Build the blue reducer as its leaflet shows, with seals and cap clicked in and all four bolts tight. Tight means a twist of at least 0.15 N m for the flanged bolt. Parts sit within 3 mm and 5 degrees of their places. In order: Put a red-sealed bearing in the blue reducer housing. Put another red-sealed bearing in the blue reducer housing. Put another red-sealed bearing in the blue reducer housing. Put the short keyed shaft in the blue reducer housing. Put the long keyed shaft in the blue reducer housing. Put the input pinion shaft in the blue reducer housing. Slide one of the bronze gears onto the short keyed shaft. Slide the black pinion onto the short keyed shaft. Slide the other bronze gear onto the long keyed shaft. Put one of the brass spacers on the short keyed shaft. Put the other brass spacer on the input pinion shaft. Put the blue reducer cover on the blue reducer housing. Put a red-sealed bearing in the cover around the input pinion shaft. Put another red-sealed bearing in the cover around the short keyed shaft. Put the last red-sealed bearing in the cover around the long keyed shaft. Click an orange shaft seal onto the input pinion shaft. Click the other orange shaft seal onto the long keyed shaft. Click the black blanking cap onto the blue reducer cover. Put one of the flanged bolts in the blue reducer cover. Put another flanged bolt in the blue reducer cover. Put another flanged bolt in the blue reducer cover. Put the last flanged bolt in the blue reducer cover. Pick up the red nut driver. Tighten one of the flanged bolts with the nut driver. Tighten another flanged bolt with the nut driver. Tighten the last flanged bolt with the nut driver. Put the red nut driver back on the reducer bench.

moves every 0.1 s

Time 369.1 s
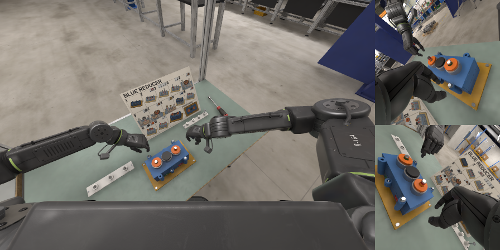C556 R508639321500600500415500552012t513522605i513557606m506536562r492534555l482534549e598569298 L450639307503600499401503485010t513477605i513444606m505464558r491466553l482467548e377573256 E500556

R514503541501526500500 L482490511500476500500r500500502l501500501
R514503541501526500500 L481491511500476501500m500500502
R514503541501526500500e494506502 L481491511499476501500m500500502l500500501
R514502541501526500500 L481492511499476501500l500500501
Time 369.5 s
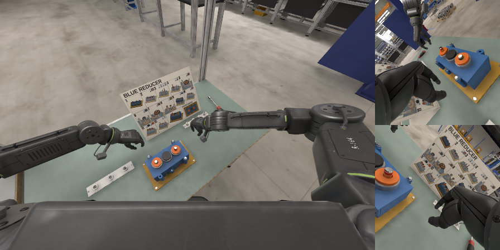C556 R513641335500600500433500575012t513522605i513557606m506536562r492534555l482534549e597572298 L443636311502600500409502459009t513476605i513444606m505464561r491466555l482467549e374567252 E500556

R514502540501525500500 L481493511500475500500
R513502541501525500500 L481494510500475500500m500499501
R514503540501526500500 L481493510500476501500
R513503540501526500500 L481493511500476501500
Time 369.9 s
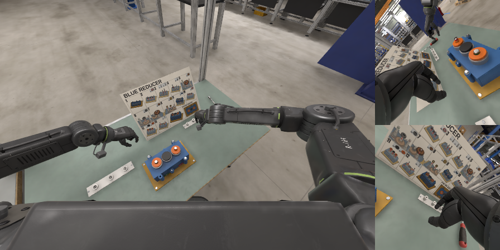C556 R517642348500600500457500590012t513522605i513557606m506536562r492534555l482534549e594574299 L437634315502600499424501435010t513476605i513444606m505464562r491466555l482467550e373563248 E500556

R514502541501526500500 L481493511500476501500
R513502541500525499500e479503511 L481493511500475501500
R513502541500526500500e476503512 L481493511500475501500
R513502541501526499500e474503512 L481494511501475501500
